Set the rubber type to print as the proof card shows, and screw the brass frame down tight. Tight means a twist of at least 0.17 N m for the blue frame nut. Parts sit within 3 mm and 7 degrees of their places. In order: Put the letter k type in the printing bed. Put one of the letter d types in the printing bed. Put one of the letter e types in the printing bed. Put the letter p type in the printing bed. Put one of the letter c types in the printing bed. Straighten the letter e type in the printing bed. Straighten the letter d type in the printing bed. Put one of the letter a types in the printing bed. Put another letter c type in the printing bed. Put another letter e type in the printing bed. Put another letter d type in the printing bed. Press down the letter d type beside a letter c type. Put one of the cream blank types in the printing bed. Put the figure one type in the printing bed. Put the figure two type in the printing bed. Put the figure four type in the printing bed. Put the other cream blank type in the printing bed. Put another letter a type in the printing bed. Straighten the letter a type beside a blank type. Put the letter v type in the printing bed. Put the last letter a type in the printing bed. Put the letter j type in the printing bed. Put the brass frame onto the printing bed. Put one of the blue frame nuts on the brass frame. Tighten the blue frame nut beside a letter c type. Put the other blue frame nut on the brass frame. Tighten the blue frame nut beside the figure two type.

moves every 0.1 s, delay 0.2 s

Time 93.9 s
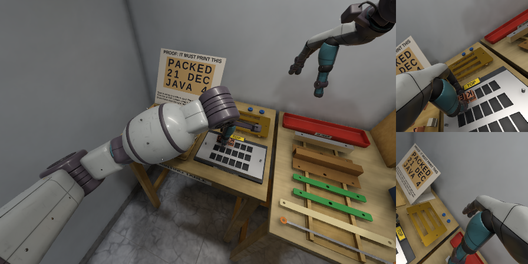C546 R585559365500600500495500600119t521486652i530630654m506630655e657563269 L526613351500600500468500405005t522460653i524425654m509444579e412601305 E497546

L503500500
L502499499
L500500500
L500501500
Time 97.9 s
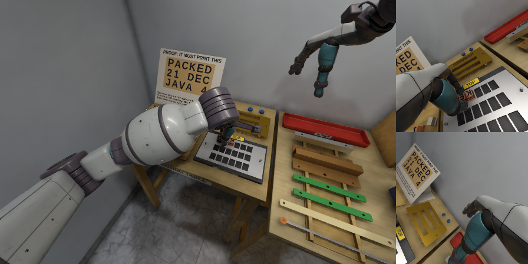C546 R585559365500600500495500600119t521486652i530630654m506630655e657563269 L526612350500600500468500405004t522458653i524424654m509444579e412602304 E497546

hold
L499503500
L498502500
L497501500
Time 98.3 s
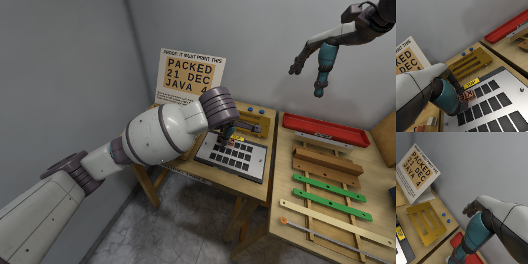C546 R585559365500600500495500600119t521486652i530630654m506630655e657563269 L526613350500600500468500405004t522459653i524424654m509444579e412602305 E497546

L499501501
hold
L500502500
hold
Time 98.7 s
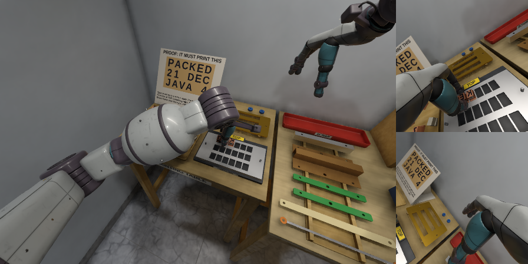C546 R585559365500600500495500600119t521486652i530630654m506630655e657563269 L526613350500600500468500405004t523459653i524424654m509444579e412602304 E497546

L499503500
L499503501
L498502502
L498501502
L498501502
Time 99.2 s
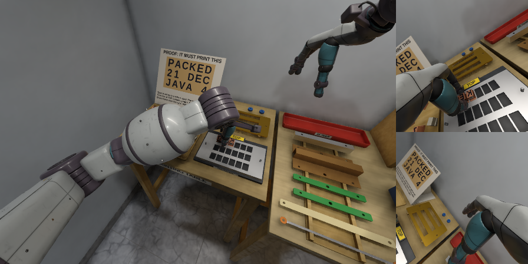C546 R585559365500600500495500600119t521486652i530630654m506630655e657563269 L526613350500600500468500405004t523459653i524424654m509444579e412602305 E497546

L498499503
L499500502
L500501501
L500502500
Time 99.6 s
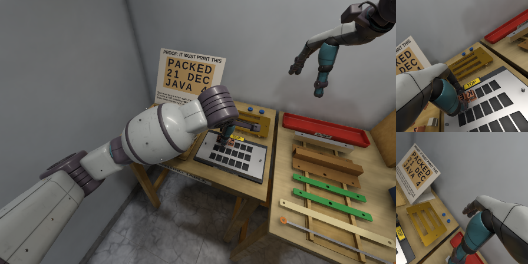C546 R585559365500600500495500600119t521486652i530630654m506630655e657563269 L526612351500600500468500405005t523459653i524425654m509444579e412601305 E497546

L500502501t500487496
L500503501
L499503501
L498502503
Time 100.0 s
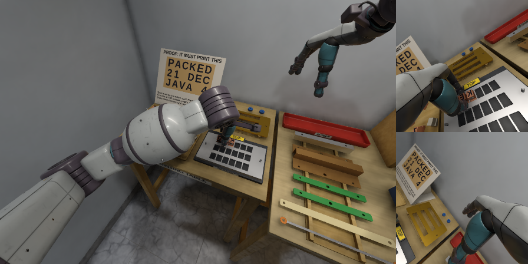C546 R585559365500600500495500600119t521486652i530630654m506630655e657563269 L526613351500600500468500405005t522460653i524425654m509444579e412602305 E497546

L500501502
L501501501
L501501500
L501502500
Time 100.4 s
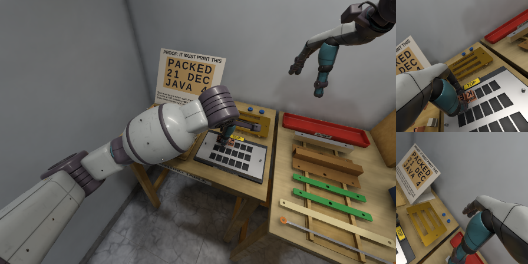C546 R585559365500600500495500600119t521486652i530630654m506630655e657563269 L526613351500600500468500405005t522460653i524425654m509444579e412602305 E497546

hold
L500503501
L501502502
L501501501
L501501500
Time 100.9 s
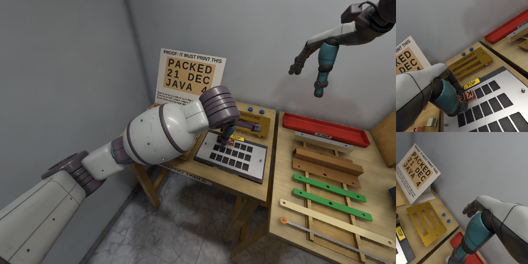C546 R585559365500600500495500600119t521486652i530630654m506630655e657563269 L527613351500600500468500405005t521460653i524425654m509444579e413602305 E497546

hold
L500502500
L500503500
hold
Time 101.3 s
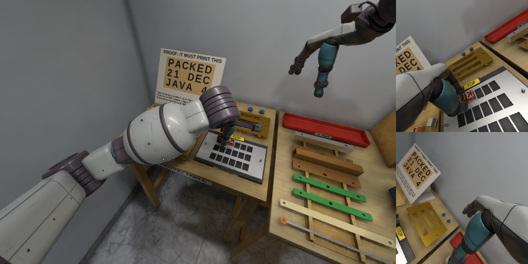C546 R585559365500600500495500600119t521486652i530630654m506630655e657563269 L527613351500600500468500405005t521460653i524425654m509444579e413602305 E497546

L502502501
L502501501
L502501501
L503500501
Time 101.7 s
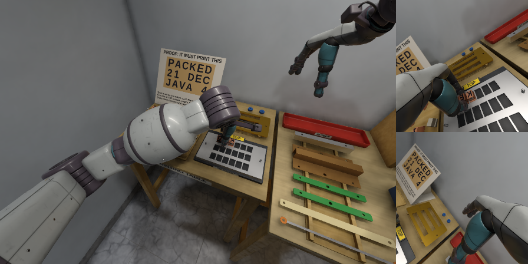C546 R585559365500600500495500600119t521486652i530630654m506630655e657563269 L527613351500600500468500405005t521460653i524425654m509444579e413602305 E497546

L502499500
L500500499t503486496i501510497
L500501499
L500502500
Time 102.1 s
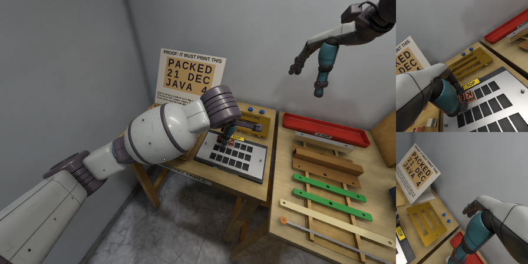C546 R585559365500600500495500600119t521486652i530630654m506630655e657563269 L527612350500600500468499405005t521460653i524425654m509444579e414602305 E497546

L500503500
L501503500
L502502500
L502501500
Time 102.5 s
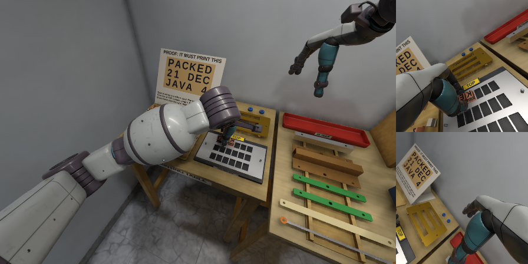C546 R585559365500600500495500600119t521486652i530630654m506630655e657563269 L527613351500600500468500405005t521460653i524425654m509444579e413602305 E497546

L501501499
L500501499
L500502500
hold
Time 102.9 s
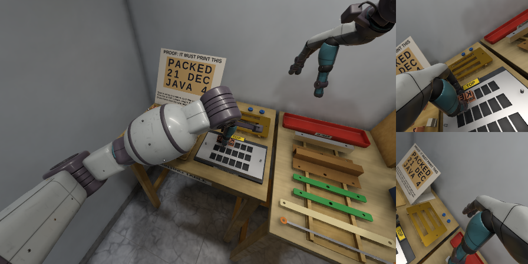C546 R585559365500600500495500600119t521486652i530630654m506630655e657563269 L527613350500600500468500405005t521459653i524424654m509444579e414602305 E497546

L500503500
L501503499
L501501498
hold
L502501498
L502500498
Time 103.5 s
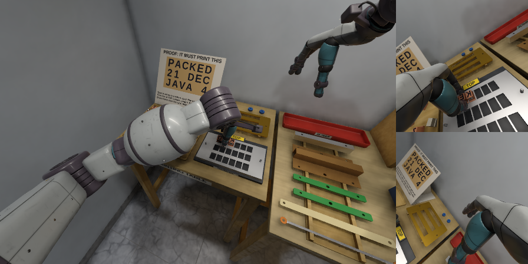C546 R585559365500600500495500600119t521486652i530630654m506630655e657563269 L527613350500600500468500405005t521459653i524424654m509444579e413602304 E497546

hold
hold
L501499499
Lt502491498i501510498
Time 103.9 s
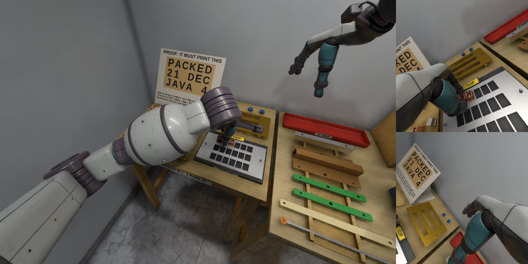C546 R585559365500600500495500600119t521486652i530630654m506630655e657563269 L527612350500600500468500405004t521459653i524424654m509444579e414602304 E497546

L502499498t501497499i501503499
Lt500501500i500500499
hold
Lt500501500i499500500
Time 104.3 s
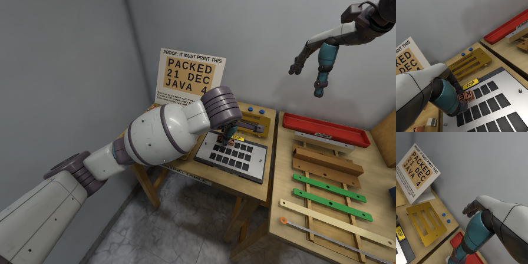C546 R585559365500600500495500600119t521486652i530630654m506630655e657563269 L527612349500600500468500405005t521459653i524423655m509444579e414602305 E497546

L500500500i500500501
Li500501500
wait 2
L500499500
L500497500
L499493500
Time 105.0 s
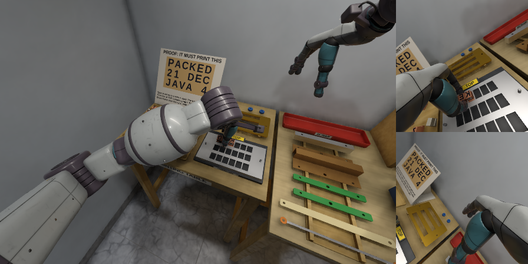C546 R585559365500600500495500600119t521486652i530630654m506630655e657563269 L528612349500600500468500405007t521460653i523421655m509444579e414602305 E497546

L499489501
L498485502
L496483503500498500500t500502500i500500499
L489485506500494500500t500503500i500499499
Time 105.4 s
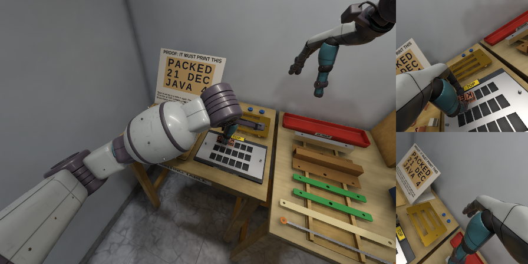C546 R585559365500600500495500600119t521486652i530630654m506630655e657563269 L527609350500600500468500405007t521461653i523421655m509444579e414601305 E497546

L481489509499491500500i500498500
L473494513499487500500m500501503
L468498517500484500500t501502500m500501508e486496497
L465500519500482500500m500502509
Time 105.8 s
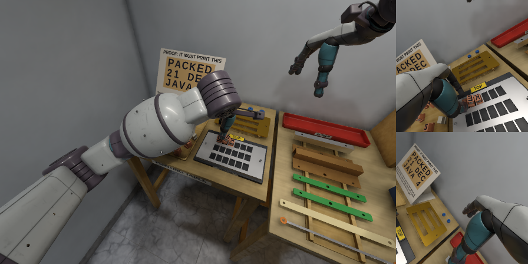C546 R585559365500600500495500600119t521486652i530630654m506630655e657563269 L523603352500600499475499403010t521463653i523421654m509444579e413599307 E497546

L462500521500481501500i499499500m500503506
L462500521500481501500m500501504
L462500521501482501500i500499501m500500503
L463501520500482501500e488496497
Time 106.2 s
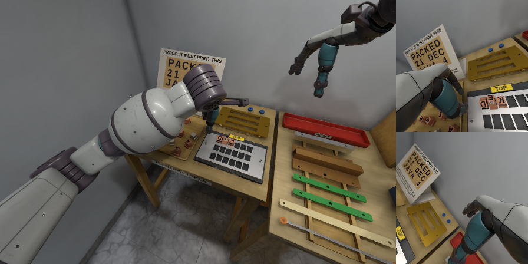C546 R585559365500600500495500600119t521486652i530630654m506630655e657563269 L508603360501600499500499400011t521465653i523420654m509447588e408598305 E497546

L464502519500481501500m500499502
L464502520500481501500
L464502520500482501500m499499502e491497498
L463501520500482501500e485486502
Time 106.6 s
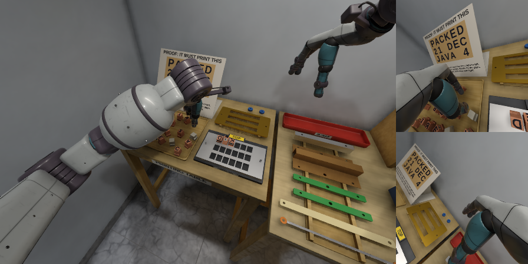C546 R585559365500600500495500600119t521486652i530630654m506630655e657563269 L492603368501600499527499404012t522465653i523418655m509447591e403597303 E497546

L462500521500481501500e478472505
L462499521501481501500e476465506
L463499521501482501500e478465505
L463501521500482500500e481469505
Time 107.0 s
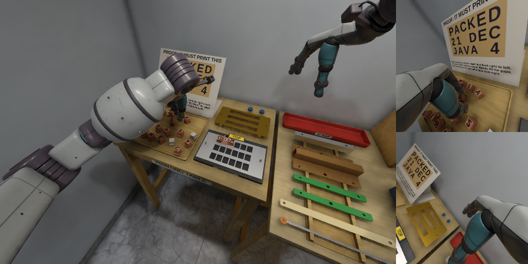C546 R585559365500600500495500600119t521486652i530630654m506630655e657563269 L477604377501600499552499415012t522465653i523418655m508446593e396592303 E497546

L463500522500482500500e484470505
L463499520500482500500e486470504
L464497519500482500500e489469504
L465500517500482500500e492475503
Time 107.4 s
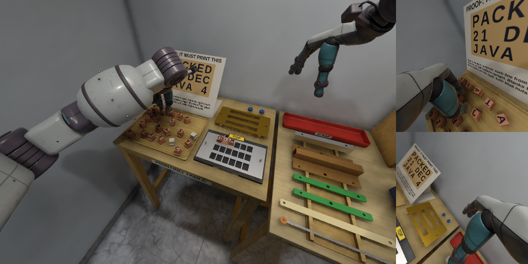C546 R585559365500600500495500600119t521486652i530630654m506630655e657563269 L461604386500600499573499432012t522465653i523418655m508446593e388578305 E497546

L469503516500484501500e495481503
L476508513500489501500e496485502
L484513509500493500500e496487501
L491517504500496500500e495489500
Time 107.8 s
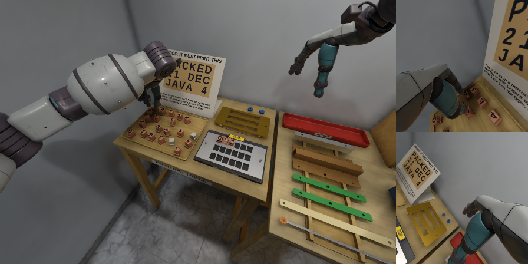C546 R585559365500600500495500600119t521486652i530630654m506630655e657563269 L446604394501600499588499453012t522465653i523418655m508446593e384568307 E497546

L496519501e496491500
L499517500
L501513500501500500500
L501509499
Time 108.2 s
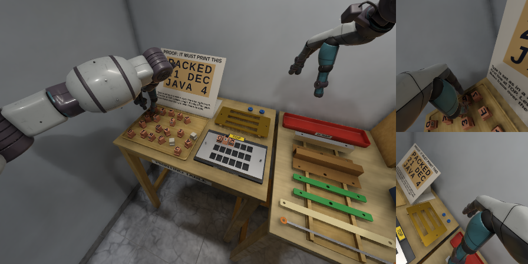C546 R585559365500600500495500600119t521486652i530630654m506630655e657563269 L441611396500600499591499460012t522465653i523418655m508446593e383563307 E497546

L501504500
hold
hold
hold
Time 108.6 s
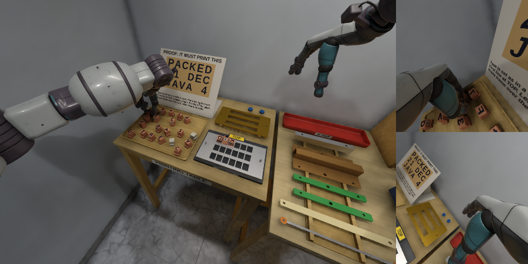C546 R585559365500600500495500600119t521486652i530630654m506630655e657563269 L441615396500600500591500460012t522465653i523418655m508446593e383564307 E497546

L499500501
Li500503500
L499499501t500497501i501507500
hold
Lt500496500i501507499
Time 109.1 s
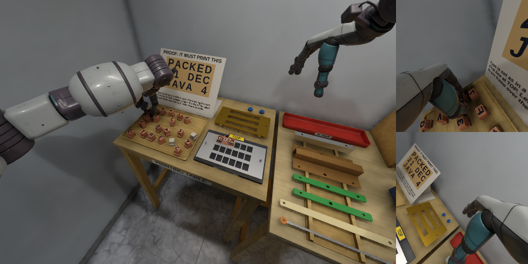C546 R585559365500600500495500600119t521486652i530630654m506630655e657563269 L441615396500600500591500460012t522465653i523419655m508446593e383564307 E497546

Lt500494500i500504500
Lt500496499i500505499
Lt501491497i501510497m501500497
Lt501486496i502515495m501501496
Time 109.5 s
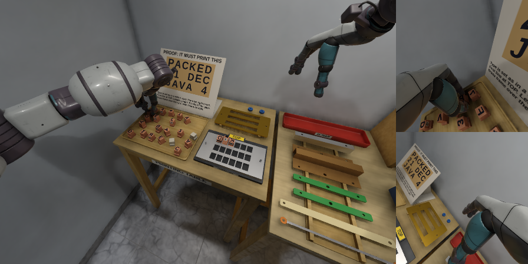C546 R585559365500600500495500600119t521486652i530630654m506630655e657563269 L441615397500600500591500460007t522462654i524425656m508446593e383564307 E497546

Lt501485496m500500496
Lt501485496i502515495m500500496
Lm500500496
Lt502485496m500500496
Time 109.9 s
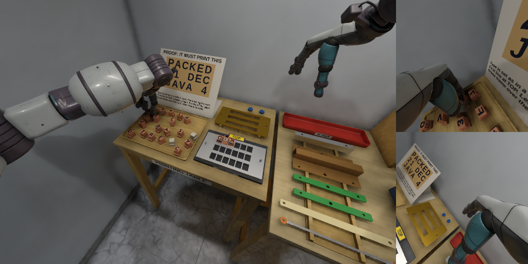C546 R585559365500600500495500600119t521486652i530630654m506630655e657563269 L441615397500600500591500460005t521461653i524426655m509446589e383564307 E497546

Lm500500496
hold
Lm500500496
L500498500e500495501
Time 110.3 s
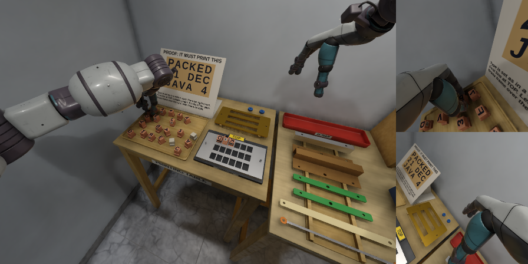C546 R585559365500600500495500600119t521486652i530630654m506630655e657563269 L441615397500600500591500460005t521461653i524426655m509446584e383564307 E497546

L500493500
L500488501m500499498e498485503
L500484500e497478504
L500479500e497472504
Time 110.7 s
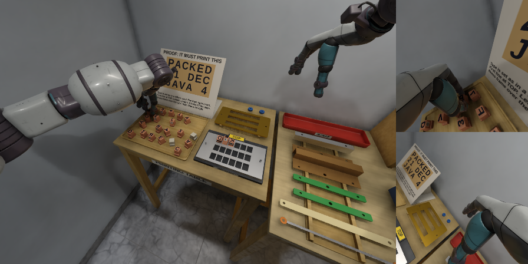C546 R585559365500600500495500600119t521486652i530630654m506630655e657563269 L441614397500600500591500460005t521461653i524426655m509446580e382563307 E497546

L502478499500501500500e498471503
L505481497500502500500e498471503
L514486493499506500500e499475502
L523490489499510500500
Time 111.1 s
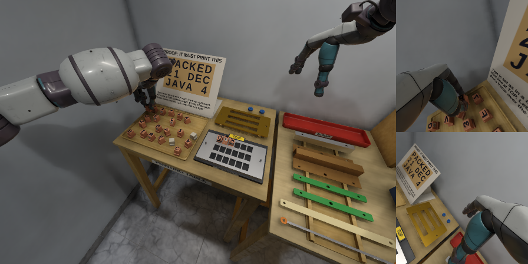C546 R585559365500600500495500600119t521486652i530630654m506630655e657563269 L442606397500600500591500459005t521461653i524426655m509445579e381552308 E497546

L533492484500513500500e503492502
L539497480500515499500
L542499478500517499500
L543501476499518500500e506499504
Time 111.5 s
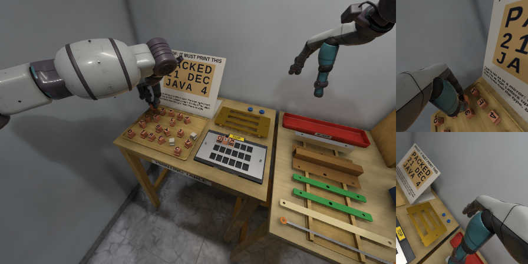C546 R585559365500600500495500600119t521486652i530630654m506630655e657563269 L451601392500600500585500447005t521461653i524426655m509445579e382545309 E497546

L544500475499518500500
L544498476500517499500
L545499477500517499500e512499507
L546500478500518499500
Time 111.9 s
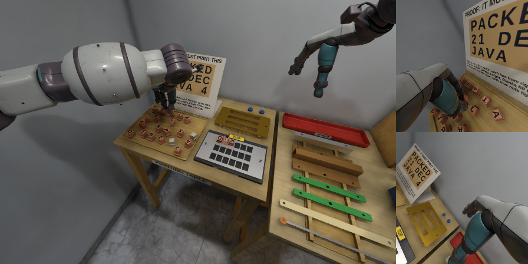C546 R585559365500600500495500600119t521486652i530630654m506630655e657563269 L469601382499600500569500427005t521461653i524426655m509445579e385545311 E497546

L546500478499518499500
L544500477499517500500e517499510
L543499478500517500500
L543500478500518499500e517499509
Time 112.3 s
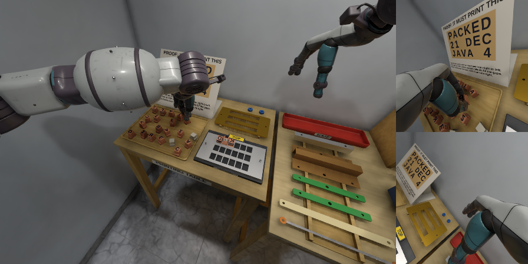C546 R585560365500600500495500600119t521486652i530630654m506630655e657563269 L488601372500600500548500412005t521461653i524426655m509445579e391546315 E497546

L544500478499518499500
L544500477499517499500e521499509
L544500478500517499500
L543501478500518499500
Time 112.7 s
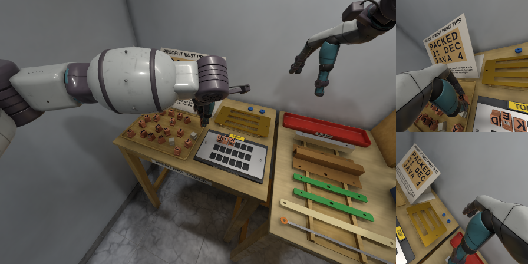C546 R585558365500600500495500600119t521486652i530630654m506630655e657563269 L509600361499600499521500402005t521461653i524426655m509445579e402543320 E497546

L543502478500518499500e523501508
L542501479500517499500e523507507
L542501478500517499500
L541502478500517499500
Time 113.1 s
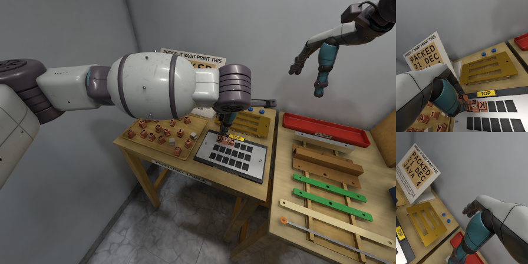C546 R585559365500600500495500600119t521486652i530630654m506630655e657563269 L525601353500600500498500400005t521461653i524426655m509445579e409544323 E497546

L537502480500515499500
L531504484500512499500
L520506490500508499500
L511508494499505499500
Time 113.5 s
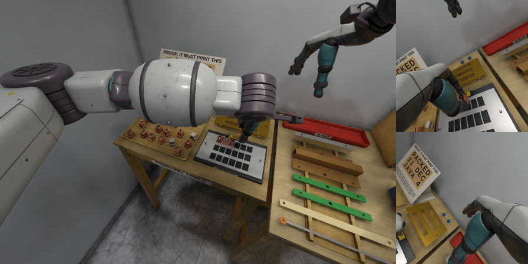C546 R585559365500600500495500600119t521486652i530630654m506630655e657563269 L544602343500600500472500404005t521461653i524426655m509445579e422548326 E497546

L504506498
L501504499
hold
hold
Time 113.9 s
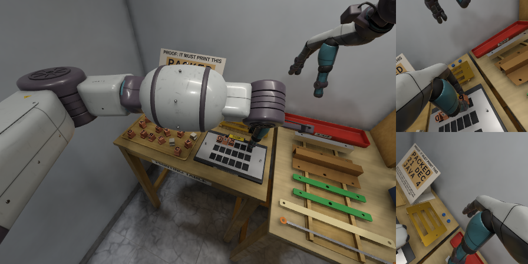C546 R585559365500600500495500600119t521486652i530630654m506630655e657563269 L549604341500600499466499406005t521461653i524426655m509445579e423550326 E497546

hold
L500501500
L501503500500499500500e502498501
L501505501500498500500
L501504501501498500500
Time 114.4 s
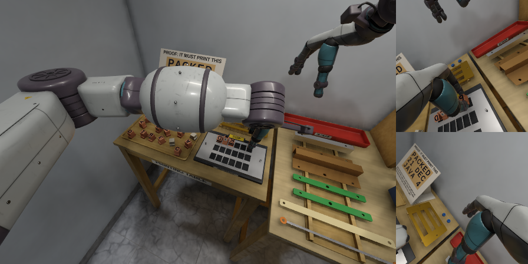C546 R585559365500600500495500600119t521486652i530630654m506630655e657563269 L549605341500600499466499406005t521461653i524426655m509445579e423551326 E497546

L501504501
L501505500500499500500
L500505500
L500505500
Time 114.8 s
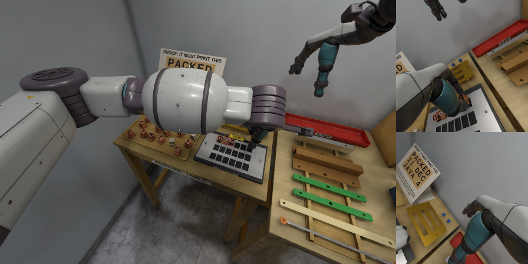C546 R585559365500600500495500600119t521486652i530630654m506630655e657563269 L549606341500600500468500405005t521461653i524426655m509445579e424551326 E497546

L500505500
L500505499
L500504500
L500503500
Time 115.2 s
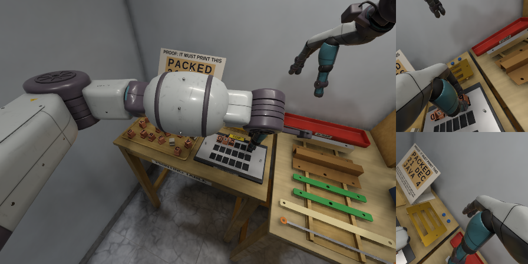C546 R585559365500600500495500600119t521486652i530630654m506630655e657563269 L549609341500600499469500405005t521461653i524426655m509445579e425552326 E497546

L500502500
L500502500
L500503500
hold
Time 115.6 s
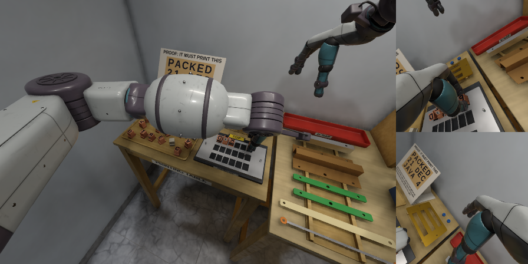C546 R585559365500600500495500600119t521486652i530630654m506630655e657563269 L549610341500600500469500405005t521461653i524426655m509445579e425553326 E497546

L500502500
hold
L500502500
hold
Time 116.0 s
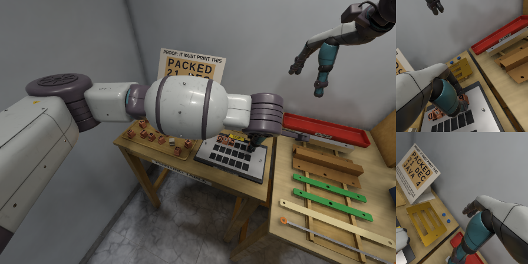C546 R585559365500600500495500600119t521486652i530630654m506630655e657563269 L549611341500600500469500405005t521461653i524426655m509445579e425554326 E497546

L500501500
hold
hold
Lt501492498i501508498
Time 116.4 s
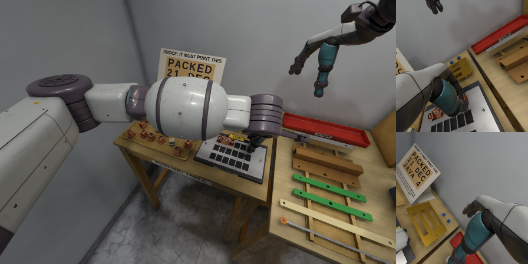C546 R585559365500600500495500600119t521486652i530630654m506630655e657563269 L549611341500600500469500405005t521461653i524426655m509445579e425554326 E497546

Lt500501500i500501500
Li500499500
hold
Lt500501500i500499500
hold
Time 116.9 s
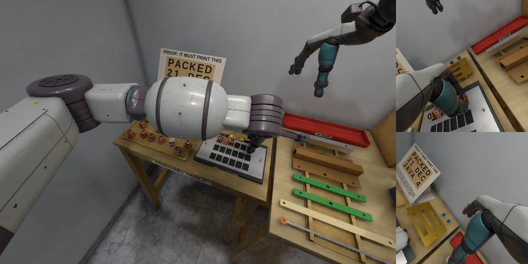C546 R585559365500600500495500600119t521486652i530630654m506630655e657563269 L549611341500600500469500405008t521463653i524425656m509445579e425554326 E497546

Lt500505500i499495500m500500501
Li499493499m500503504
Li499495499m500501509
Lt501500500m500501506
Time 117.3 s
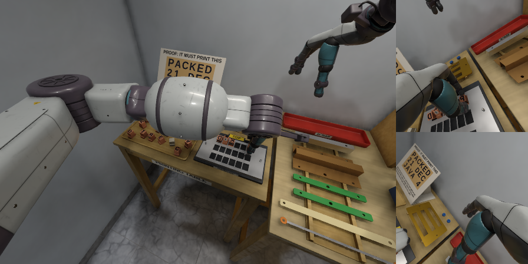C546 R585559365500600500495500600119t521486652i530630654m506630655e657563269 L549611341500600500469500405012t521466653i523421655m509445579e425554326 E497546

Lt501498500m500500504
Lm500500503
Lt500499500
Lm500500503
Lm500500503
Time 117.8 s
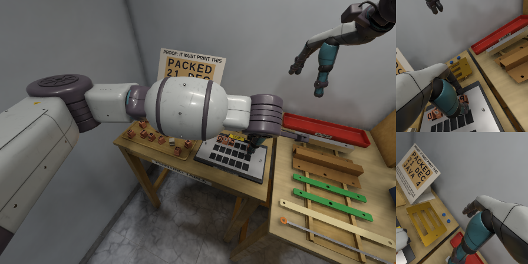C546 R585559365500600500495500600119t521486652i530630654m506630655e657563269 L549611341500600500469500405013t521466653i523418655m509447588e425554326 E497546

hold
Lm500499502
hold
L500499500
L500496499
L500491499
